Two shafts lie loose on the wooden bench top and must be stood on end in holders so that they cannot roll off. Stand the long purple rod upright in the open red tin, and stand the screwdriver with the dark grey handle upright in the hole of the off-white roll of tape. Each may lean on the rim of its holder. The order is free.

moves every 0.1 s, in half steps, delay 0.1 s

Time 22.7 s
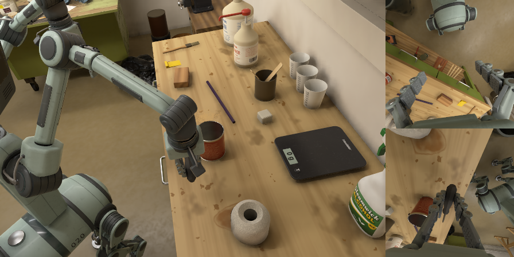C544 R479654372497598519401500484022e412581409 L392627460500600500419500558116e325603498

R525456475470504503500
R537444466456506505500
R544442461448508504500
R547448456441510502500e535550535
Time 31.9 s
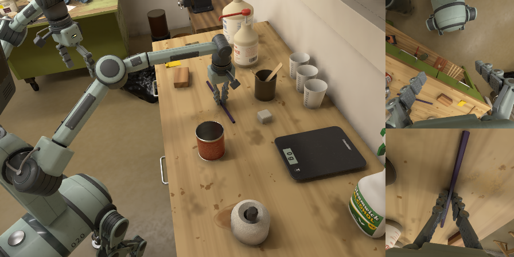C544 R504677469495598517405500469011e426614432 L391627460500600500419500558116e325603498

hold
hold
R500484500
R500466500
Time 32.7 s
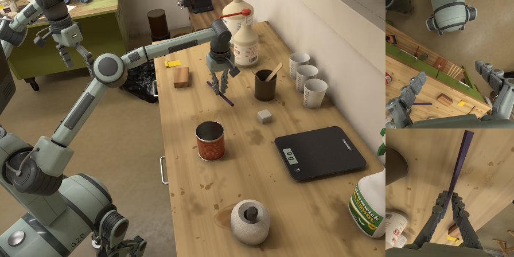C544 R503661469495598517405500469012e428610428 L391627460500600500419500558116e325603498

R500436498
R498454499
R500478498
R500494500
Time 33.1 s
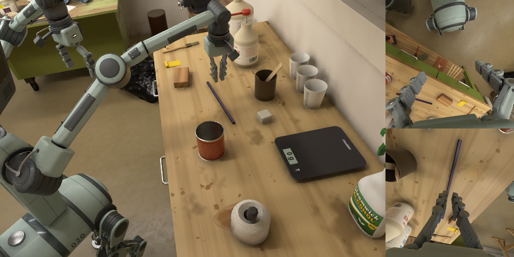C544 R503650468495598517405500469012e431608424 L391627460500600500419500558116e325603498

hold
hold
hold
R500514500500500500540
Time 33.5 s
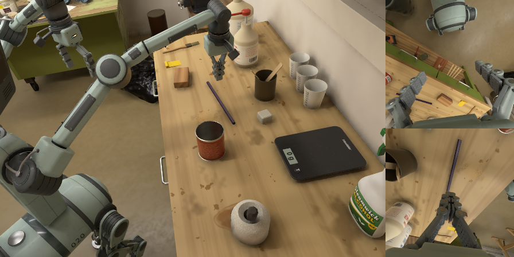C544 R503650468495598517405500469000e431608424 L391627460500600500419500558116e325603498

R501528498500500500540
R503548497500500500540
R503562495500500500540e485502516
R503566495500500500540
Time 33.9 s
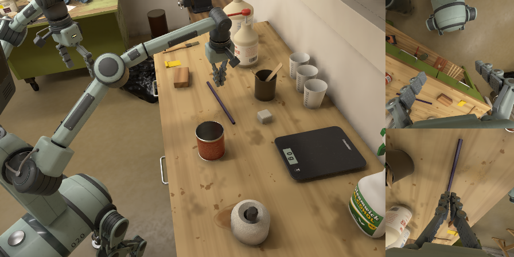C544 R504660468494598517405500469014e428609427 L391627460500600500419500558116e325603498

R501558498500502498536
R500542500
R500524502
R500512500
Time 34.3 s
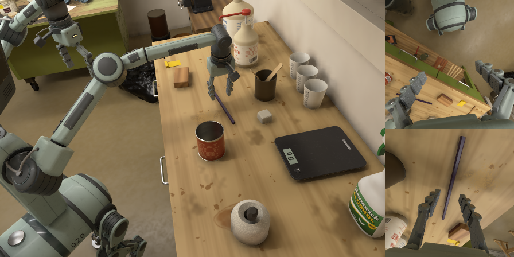C544 R504670467495598517405501470050e426611430 L391627460500600500419500558116e325603498

hold
hold
hold
R500508500
R500518500
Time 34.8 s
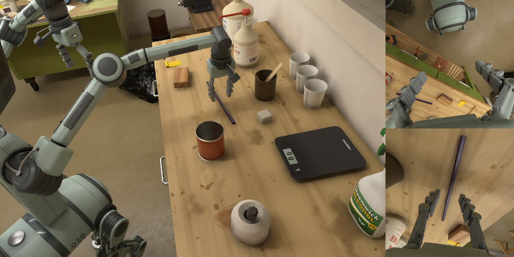C544 R504671467495598517405501470050e426611431 L391627460500600500419500558116e325603498

R500526500
R500528500500500500460
R500522500500498500460
R500514500500498500460
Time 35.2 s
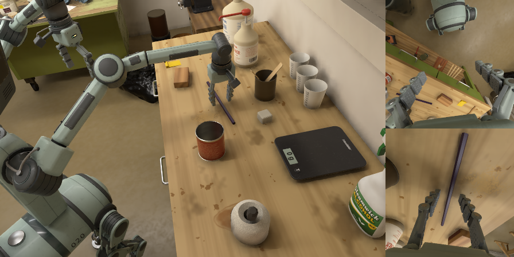C544 R504676467495598517405501469050e426613432 L392627460500600500419500558116e325603498

hold
R500502500500500500460
R500500500500500500467
hold
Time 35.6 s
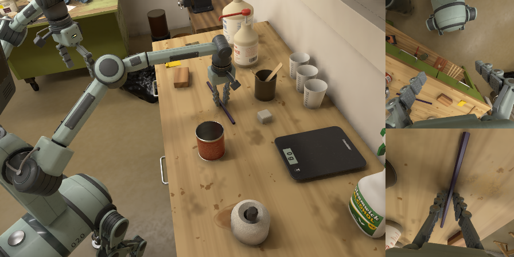C544 R504677467495598517405500469011e426613432 L391627460500600500419500558116e325603498

hold
hold
R498484500
R498466500
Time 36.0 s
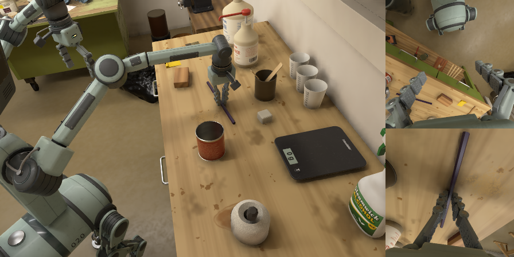C544 R504676467495598517405500469011e426613432 L392627460500600500419500558116e325603498

R498440500
R500422498
R500416500
R502420500
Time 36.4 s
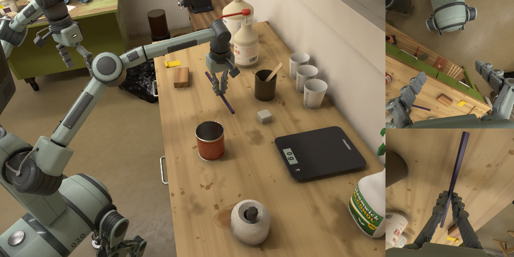C544 R504660467495598517405501469010e427609428 L391627460500600500419500558116e325603498

R500434502
R500454500
R500478500
R500494500
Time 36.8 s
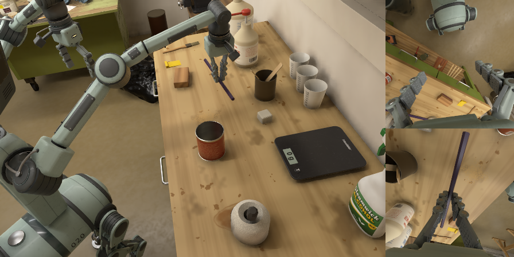C544 R504650467495598517405501469010e431608424 L391627460500600500419500558116e325603498

R500500502
hold
hold
R494486493503496497500
R488470484507488494500e467458498
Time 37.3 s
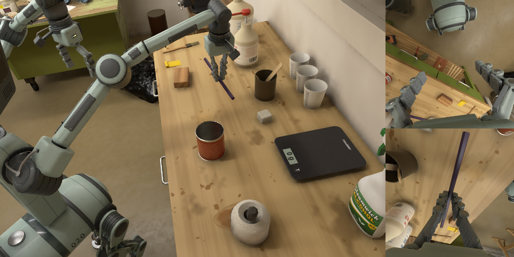C544 R504650467495598517405501469010e429607424 L392627460500600500419500558116e325603498

R481448472511476487500e445436493
R480436460513466478500e429424488
R479432454516458471500
R480434449519452467500
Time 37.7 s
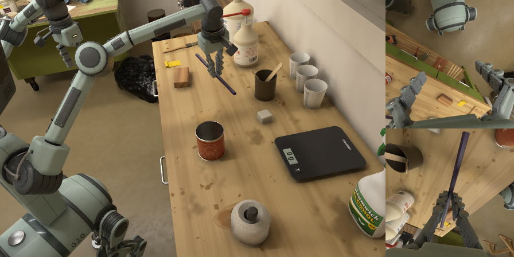C544 R500638460503596527415516451011e415591421 L392627460500600500419500558116e325603498

R483442448518450463500
R488448451515450461500
R489452453512452458500e444454464
R489456453511452454500e445462468
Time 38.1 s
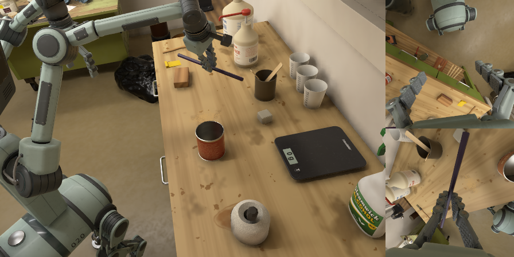C544 R496625449517588544447546428011e400578413 L391627460500600500419500558116e325603498

R491462453509454451500e448470473
R495466452506456449500e455478476
R495470454504458448500e463484482
R495472454503460446500e466488488
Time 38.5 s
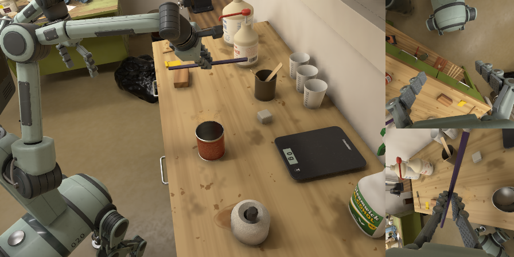C544 R495617439531575558495562422011e389572407 L392628460500600500419500558116e325603498

R495476454501462444500e470490487
R495480454498464441500e477492489
R495484454498466439500e483496496
R496490451498470439500e496502507
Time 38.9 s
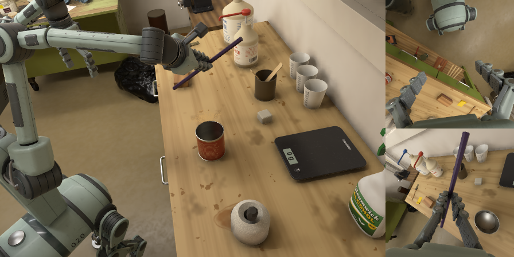C544 R493612428543558569544554428011e384570405 L392627460500600500419500558116e325603498

R498496449495474437500e509510520
R500500449493476436500e518510516
R498506451492482442500e525508510
R497514453492486450500e528506504
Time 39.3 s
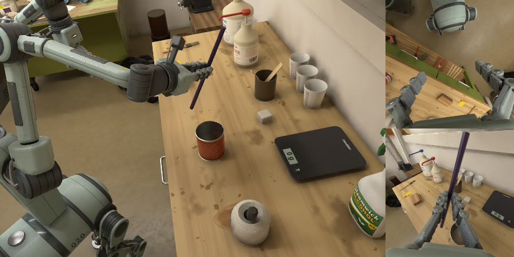C544 R493611417552537577575522438011e387572408 L391628460500600500419500558116e325603498

R495516464493492465500e524504498
R496516476497496478500e519504502
R497508488498498490500e513502501
Re504502501
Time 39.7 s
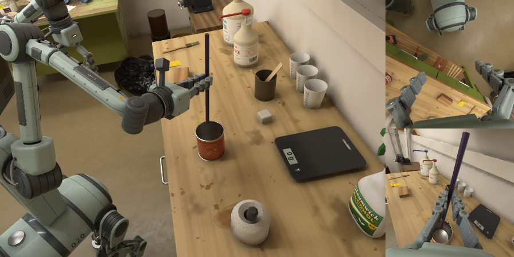C544 R492614410556527578581501442010e391573408 L391627460500600500419500558116e325603498

R500500500500500500500
hold
R500504502
R500518502
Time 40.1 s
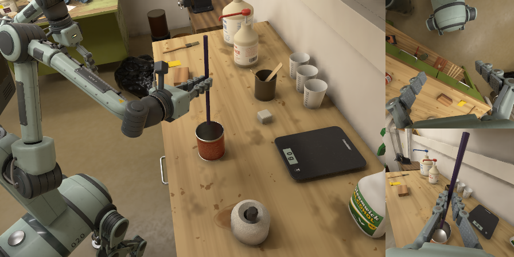C544 R492614410556526578581501442010e391573408 L392627460500600500419500558116e325603498

R503538503
R506562509500498500500
R509576512
R511574512e540514503
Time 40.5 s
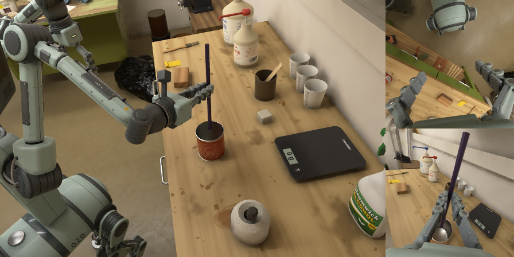C544 R493624411556526579582500442010e398575410 L391627460500600500419500558116e325603498

R509564510e533512502
R506550509e528512506
R504540507e524510505
R503534505
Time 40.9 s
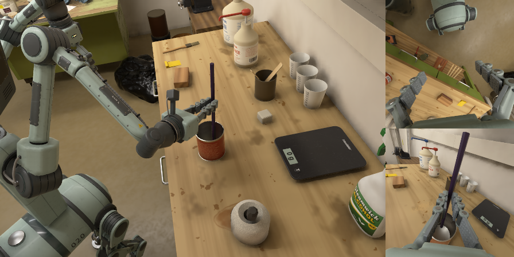C544 R495638413556526579582500442010e404578411 L391627460500600500419500558116e325603498

R501530506
R503522505
R503514503
R500506502
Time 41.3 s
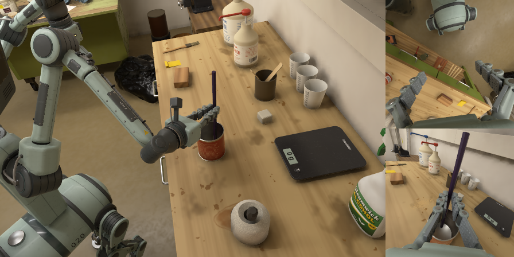C544 R496644415555526579582500442010e408580411 L392627460500600500419500558116e325603498

hold
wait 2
R500502500500500500521
hold
hold
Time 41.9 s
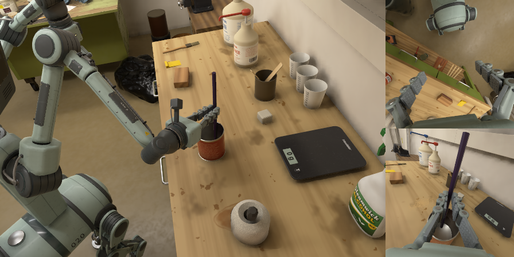C544 R495644415556526579582500442010e408580411 L391627460500600500419500558116e325603498

hold
hold
hold
R500498500
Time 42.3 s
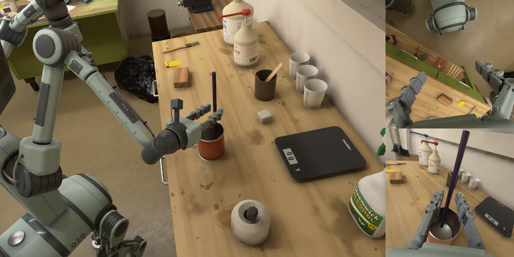C544 R495644415556526579582500442032e408580412 L391627460500600500419500558116e325603498

hold
R494498491500500500528
R484496477
R471488456
R458480436e489476464
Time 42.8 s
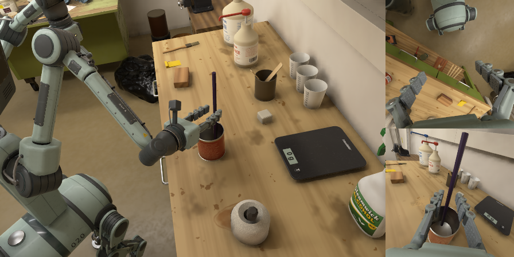C544 R493643411556526579582500442032e407578409 L392627460500600500419500558116e325603498

R449470426e481472457
R447458424e472472461
R454456437
R467464457
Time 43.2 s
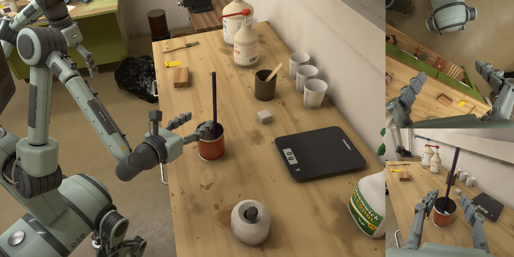C544 R482636395556526579581500442060e401573401 L391627460500600500419500558116e325603498

R482478478
hold
R500498500
hold
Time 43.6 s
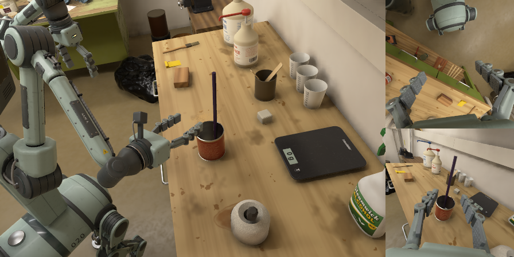C544 R479632391556526579582500442060e400572400 L391627460500600500419500558116e325603498

hold
hold
R500500500
hold
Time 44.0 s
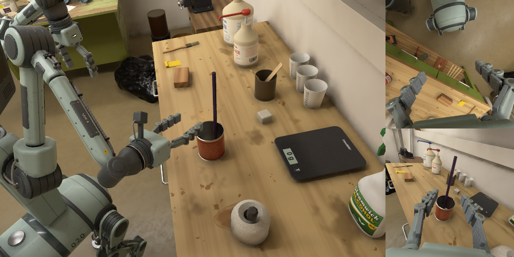C544 R479632391556526579582500442060e400572400 L391627460500600500419500558116e325603498

hold
hold
hold
hold
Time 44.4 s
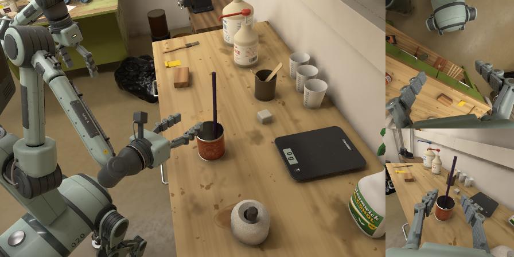C544 R479632391556526579582500442060e400572400 L391627460500600500419500558116e325603498

done
